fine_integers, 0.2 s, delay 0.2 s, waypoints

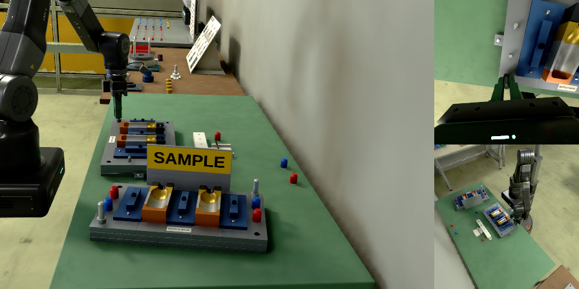R 305 324 922, 2 0 -100, 24 -97 0, 11. Base. Camera 423 -1146 1412, 13 92 -37, 99 -12 6
30536,32420,92204,-31171,-3760,-252,1116,0,0,0

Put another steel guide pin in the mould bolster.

30495,32434,92053,-31176,-3809,-214,2416,4,-38,-2
